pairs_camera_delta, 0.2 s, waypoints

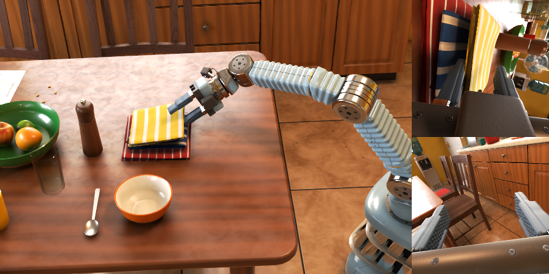R 724 -451 2040, -83 -27 49, 55 -49 67, 94. L -78 -59 1810, -82 56 10, -52 -66 -54, 44. Camera 1195, -4 -76 -64

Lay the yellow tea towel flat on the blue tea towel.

R: position x=+0 y=+0 z=+0 rotation rx=+0.0 ry=-0.1 rz=+0.1 | L: position x=+19 y=-1 z=+0 rotation rx=-0.1 ry=+5.3 rz=-5.5
